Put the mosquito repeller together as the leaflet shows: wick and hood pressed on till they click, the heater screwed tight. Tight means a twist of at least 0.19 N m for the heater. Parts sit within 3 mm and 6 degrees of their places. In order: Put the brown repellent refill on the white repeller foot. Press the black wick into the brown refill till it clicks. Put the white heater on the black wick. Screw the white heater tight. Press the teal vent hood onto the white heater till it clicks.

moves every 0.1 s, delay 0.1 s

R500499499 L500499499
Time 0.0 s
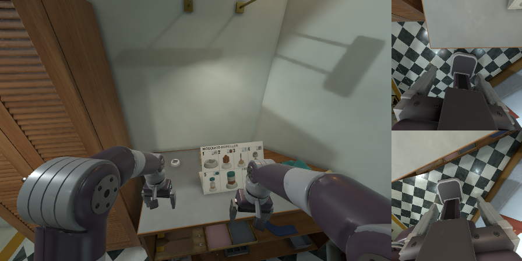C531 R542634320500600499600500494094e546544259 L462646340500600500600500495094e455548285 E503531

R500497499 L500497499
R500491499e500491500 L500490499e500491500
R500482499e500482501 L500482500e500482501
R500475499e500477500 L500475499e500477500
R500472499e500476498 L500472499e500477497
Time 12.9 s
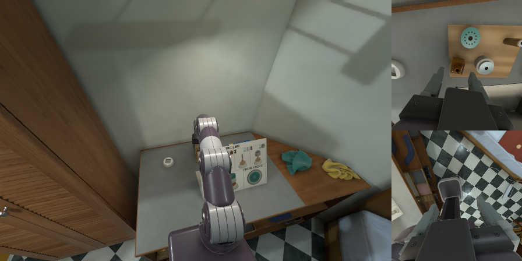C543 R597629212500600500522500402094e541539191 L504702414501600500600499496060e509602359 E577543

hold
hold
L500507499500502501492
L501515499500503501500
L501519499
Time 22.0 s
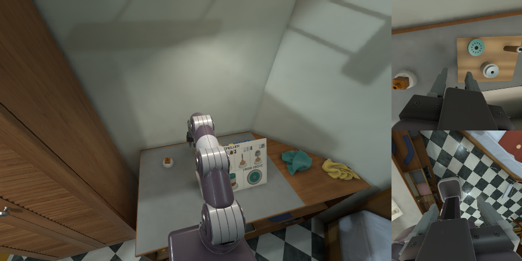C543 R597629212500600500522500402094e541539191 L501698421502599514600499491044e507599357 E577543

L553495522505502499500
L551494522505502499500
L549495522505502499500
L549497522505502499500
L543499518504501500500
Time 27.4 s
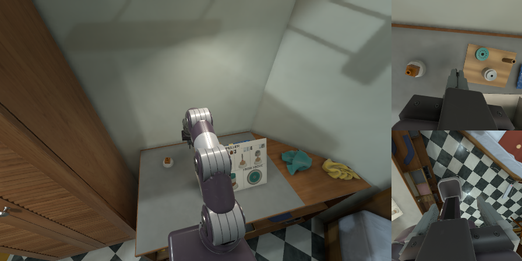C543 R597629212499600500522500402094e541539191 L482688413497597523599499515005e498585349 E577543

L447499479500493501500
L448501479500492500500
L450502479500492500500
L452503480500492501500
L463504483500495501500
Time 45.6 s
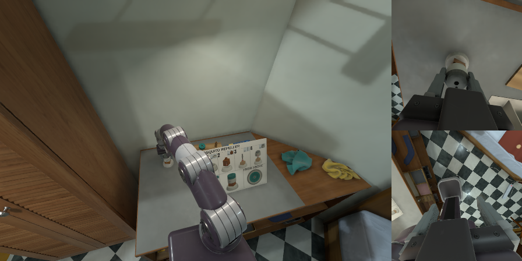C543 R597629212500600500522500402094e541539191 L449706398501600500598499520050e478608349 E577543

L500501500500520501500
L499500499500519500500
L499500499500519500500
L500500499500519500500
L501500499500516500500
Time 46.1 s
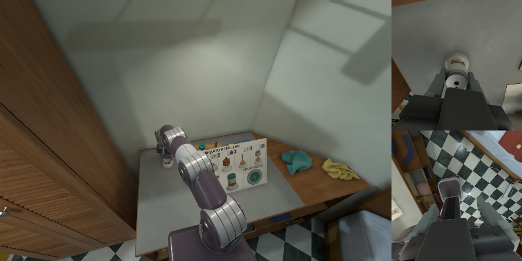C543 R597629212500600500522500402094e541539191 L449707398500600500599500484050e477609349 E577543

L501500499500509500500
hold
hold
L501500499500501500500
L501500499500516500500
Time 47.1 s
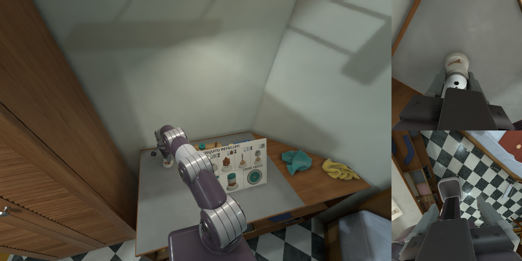C543 R597629212500600500522500402094e541539191 L449707398500600500558500418050e477610349 E577543

L501502500500548500500
L501501500501548500500
L501501500501548500500
L501501500500548500500
L501502500500548500500
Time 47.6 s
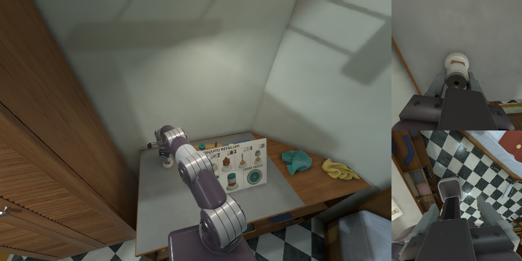C543 R597629212500600500522500402094e541539191 L448707398500600500474500403050e477610350 E577543

L501502500500547500514
L501501500500532500513
L501501500500514500500
L501498500501503500500
L501497498501498500500
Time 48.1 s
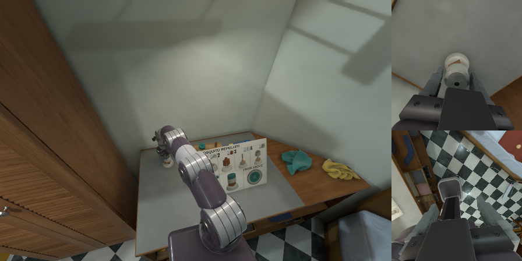C543 R597629212500600500522500402094e541539191 L449708398500600500427499432063e478610349 E577543

L501497498500481500500
L501498499500459500500
L501499500500446500500
L501499499500443500500
L501498499500443500500
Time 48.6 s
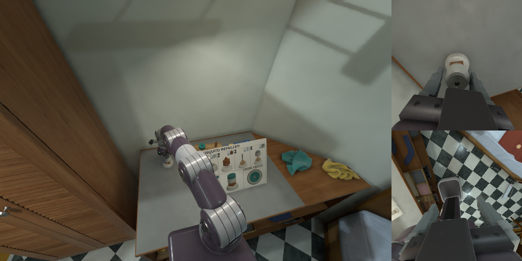C543 R597629212500600500522500402094e541539191 L449707398500600500478500402063e478610349 E577543

L501498499500443500500
L501499499500443500500
L501499499500443500500
L501499499500443500500
L501499499500443500500
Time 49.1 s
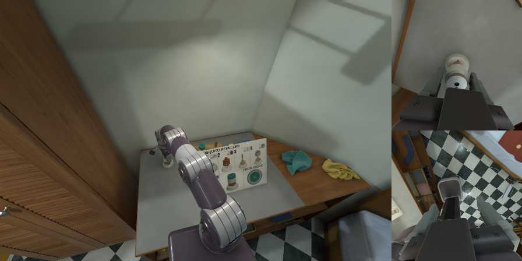C543 R597629212500600500522500402094e541539191 L449707398500600500574500432063e478610349 E577543

L501499499500443500500
L500499499500444500500
L500499499500444500500
L501499499500443500500
L501499499500443500500
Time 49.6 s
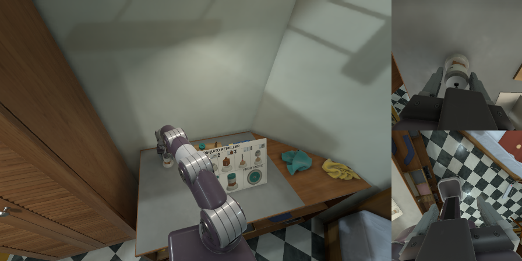C543 R597629212500600500522500402094e541539191 L449707399500600500596500529063e478610349 E577543

L501499499500443500500
L501499499500443500500
L501498499500443500500
L501498499500443500500
L501499499501443500500
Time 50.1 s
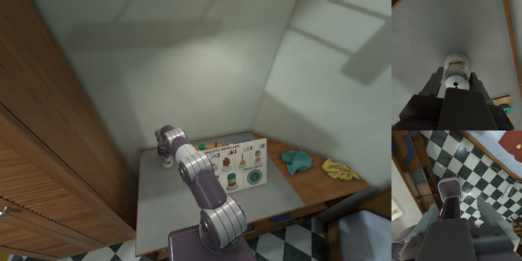C543 R597629212500600500522500402094e541539191 L449707399500600500523500597063e478610349 E577543

L501499499501443500500
L501499499500443500500
L501499499500443500500
L501499499500443500500
L501499499500443500500
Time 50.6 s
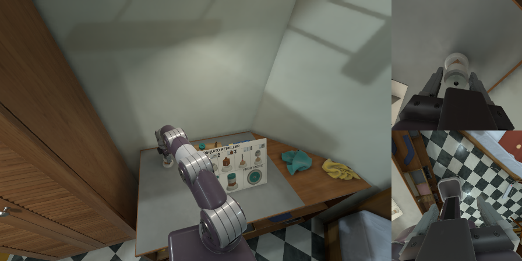C543 R597629212500600500522500402094e541539191 L449707398500600500427500569063e478610349 E577543

L501499499500443500500
L501499499500443500500
L501499499500445501468
L500499499500462501500
L501499499500484500500
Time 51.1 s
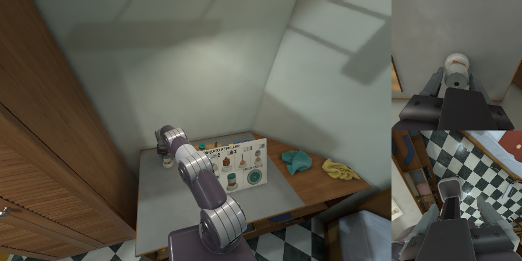C543 R598629212500600500522500402094e541539191 L449707398500600500403500475051e478610349 E577543

L501499499500497500500
L501500499
L501501499
hold
hold
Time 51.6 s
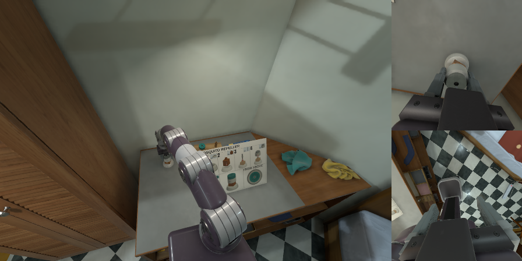C543 R597629212500600500522500402094e541539191 L449707398500600500405500469051e478610350 E577543

L501502499
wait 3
L501502499500509500500
L501502499500530500500
L501502499500549500500
L501501499500556500500
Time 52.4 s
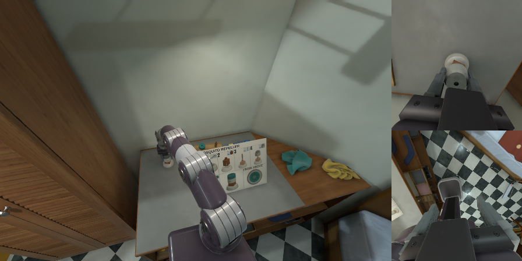C543 R597629212500600500522500402094e541539191 L449707398500600500400500496051e478610350 E577543

L501501499500557500500
L500502499500558500500
L500502499500558500500
L500501499500558500500
L501501499500558500500
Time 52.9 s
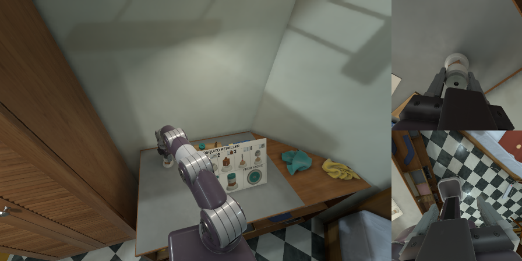C543 R597629212500600500522500402094e541539191 L448708399500600500446500584051e477610350 E577543

L501502499500558500500
L501502499500558500500
L501501499500558500500
L501501499500558500500
L501502499500558500500
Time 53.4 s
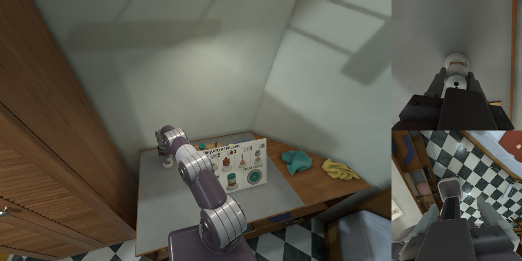C543 R597629212500600500522500402094e541539191 L449708399500600500546500589051e478610350 E577543

L501502499500558500500
L501502499500558500500
L501501499500558500500
L501502499500558500500
L501502499500558500500
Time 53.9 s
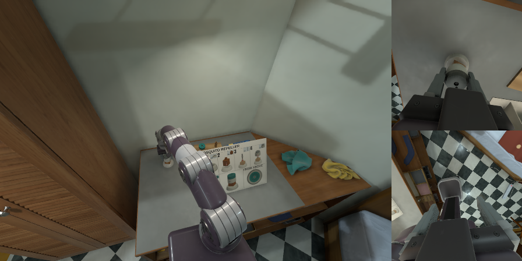C543 R597629212500600500522500402094e541539191 L449708399500600500600500505051e478610350 E577543

L501502499500558500500
L501501499500558500500
L501502499500558500500
L501502499500559500500
L501502499500559500500
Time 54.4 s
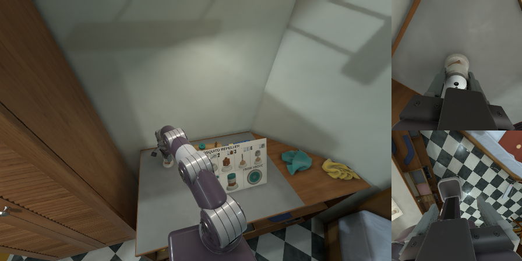C543 R597629212500600500522500402094e541539191 L449708398500600500555500416051e478610350 E577543

L501501499500558500500
L501502499500558500500
L501502499500558500500
L501502499500558500500
L501501499500549500514
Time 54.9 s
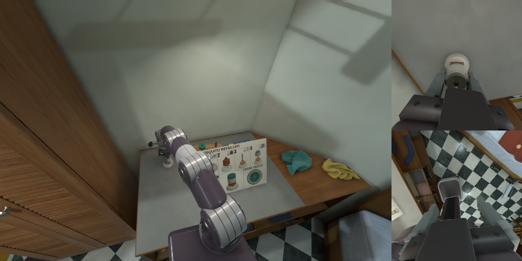C543 R597629212500600500522500402094e541539191 L449708398500600500455500411051e477611350 E577543

L501501499500528500512
hold
L500498499
L501497498500492500500
L501497499500472500500
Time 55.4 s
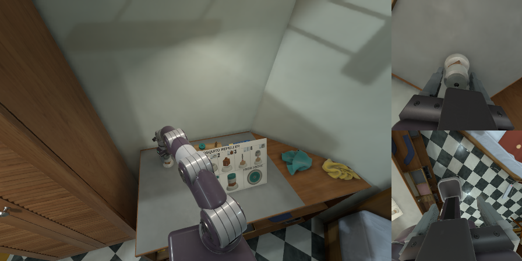C543 R598629212500600500522500402094e541539191 L449708398500600500428500431063e478611349 E577543

L501498499500454501500
L501499499500447501500
L501499499500446500500
L500498500500446500500
L500498499500446500500
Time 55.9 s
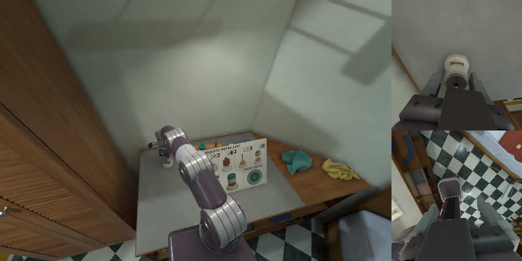C543 R597629212500600500522500402094e541539191 L449708398500600500504500400063e478610349 E577543

L501499499500446500500
L501499499500446500500
L501499499500446500500
L501499499500447500500
L501499499500447500500
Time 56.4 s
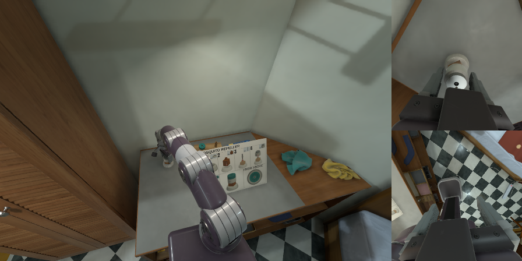C543 R597629212500600500522500402094e541539191 L449708398500600500586500448063e478610349 E577543

L501499499500447500500
L501499499500446500500
L501499499500446500500
L501499499500446500500
L500499499500446500500
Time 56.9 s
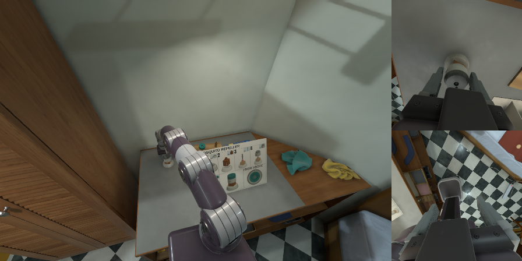C543 R597629212500600500522500402094e541539191 L449708398500600500591500542063e478610349 E577543

L500499499500447500500
L501499500500447500500
L501499500500447500500
L501498499500446500500
L501498499500446500500
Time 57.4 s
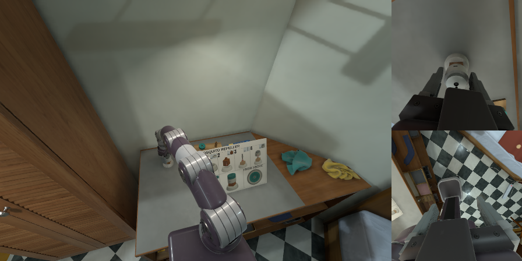C543 R597629212500600500522500402094e541539191 L449708399501600500515500599063e478611349 E577543

L501499499500446500500
L501499499500447500500
L500499499500446501500
L500499499500446501500
L501499499501446500500
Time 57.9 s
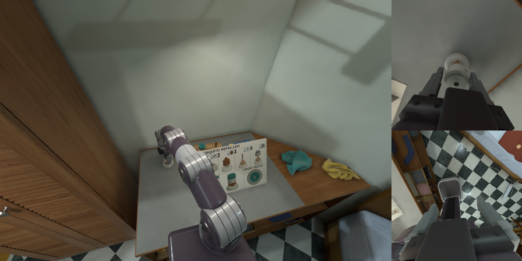C543 R597629212500600500522500402094e541539191 L448708398500600500426500567063e478611349 E577543

L501499499501446500500
L501499499500455500468
L501498500500475500500
L501498500500492500500
L501499500
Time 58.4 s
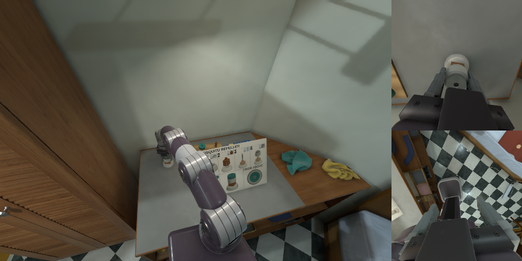C543 R597629212500600500522500402094e541539191 L449708398500600500400500502051e478610349 E577543

L500501499
L500502499
hold
L501503499
hold
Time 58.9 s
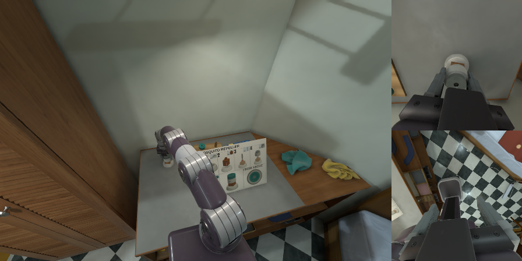C543 R597630212500600500522500402094e541539192 L448708398500600500400500502051e477611350 E577543

hold
L501503499500509500500
L501505499500530501500
L501507499500549501500
L501507499500557500500
L501508499500557500500
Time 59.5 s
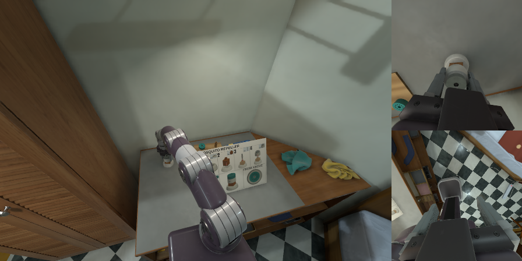C543 R597630213500600500522500402094e541539192 L448708399500600501413500549051e477612350 E577543

L501508499500557500500
L501508499500558500500
L501509499500558500500
L501509498500558500500
L501508498500557500500
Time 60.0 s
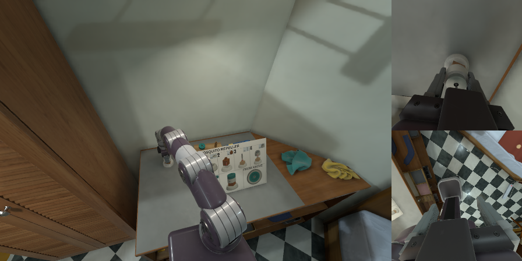C543 R597630213500600500522500402094e541539192 L448709400500600501498500600051e477612350 E577543

L502508498499557500500
L502509498499558500500
L502509498500558500500
L501509497500558500500
L501509497499557500500
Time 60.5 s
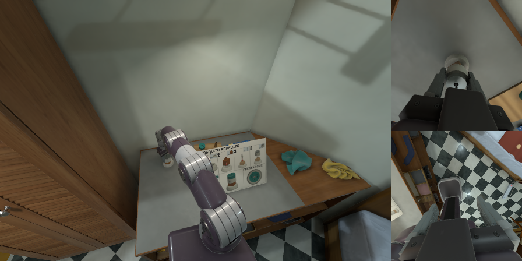C543 R597630213500600500522500402094e541539192 L449709400500600500585500553051e477612350 E577543

L501508497499557500500
L501509497499557500500
L501509497500558500500
L501509497500558500500
L501509497499558500500
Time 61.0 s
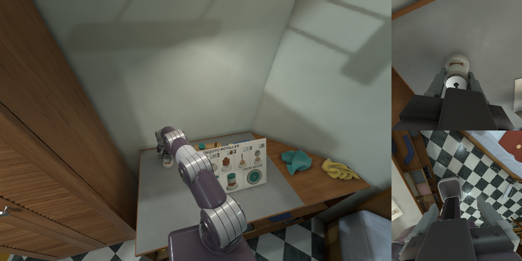C543 R597630213499600500522500402094e540539192 L449709400500600501589500454051e477612350 E577543

L501509497499552500500
L500509497499537500500
L500509497500525500500
L500509497500520500500
L500509498499519501500
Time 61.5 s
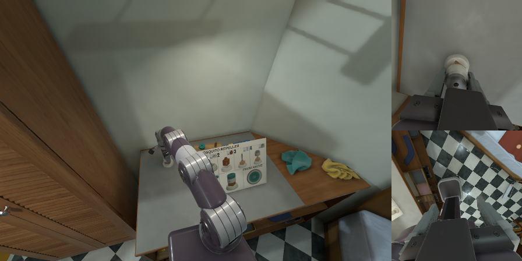C543 R597630213499600500522500402094e540539192 L449709399500600501537501407051e477612350 E577543

L500509498499519501500
L500509498500519500500
L500509498500519500500
L500509498499519500500
L500509498499519500500
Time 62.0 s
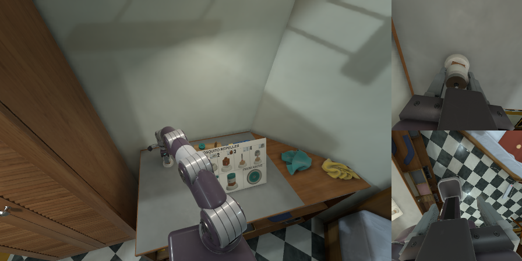C543 R597630213499600500522500402094e540539192 L449709399500600500505500400051e477612351 E577543

L500509498500517500500
L500509498500513500500
L500509498500510500500
L500509498499508500500
L500509498499507500500
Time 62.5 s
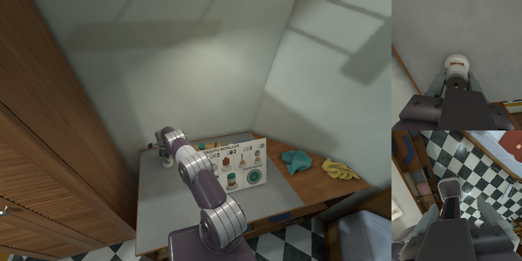C543 R597630213499600500522500402094e540539192 L449709399500600501483501402051e477612350 E577543

L500509498500508501500
L500509498500508501500
L500509498499508500500
L500500501500499500500
hold
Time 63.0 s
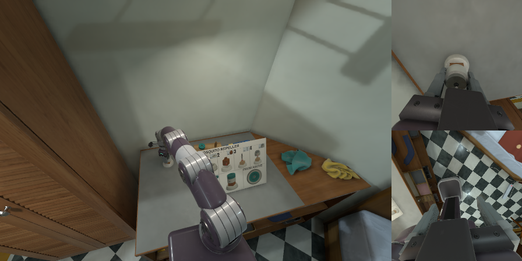C543 R597630213499600500522500402094e540539192 L449709399500600500473500404051e477612350 E577543

L500501500
hold
hold
L501499499500500500500
hold
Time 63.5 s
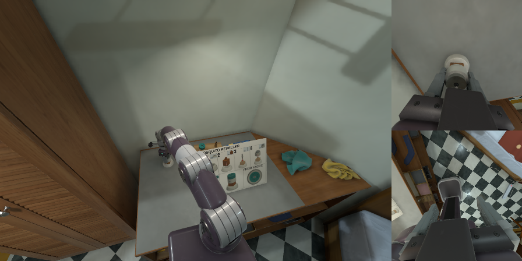C543 R597629212500600500522500402094e541539191 L449709399500600500476500403051e477611350 E577543

hold
hold
L501499499500500500515
hold
hold
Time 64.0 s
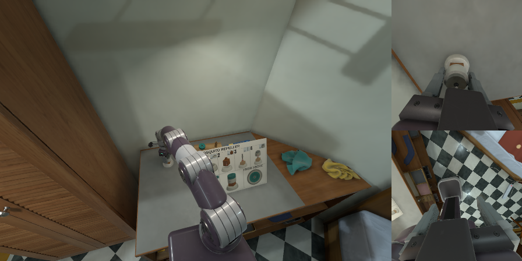C543 R597629212500600500522500402094e541539191 L449709398500600500476500403066e478611349 E577543

hold
L500496499
L501487499
L502477500501499500500
L502471501501494500500
L505471503501490500500
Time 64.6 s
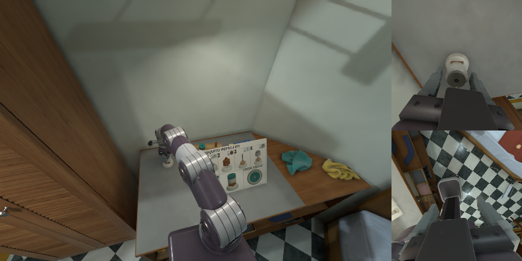C543 R598629212500600500522500402094e541539191 L449703398500600501478501403066e478604348 E577543

L514482508501490500500
L524494514501489500500
L531502517503478499500
L534505519505465498503
L538506520505459497500
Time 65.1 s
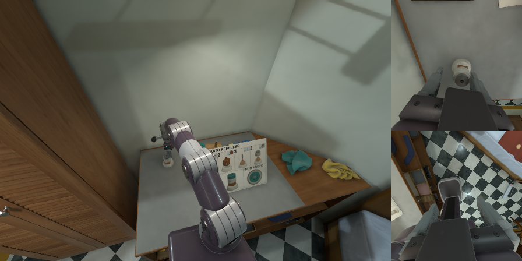C543 R597629212500600500522500402094e541539191 L460698405499600505509505400066e485601351 E577543

L542506523505458497500
L546508524505460497500
L547509524506463496500
L546510526506463495500
L544511527506462494505
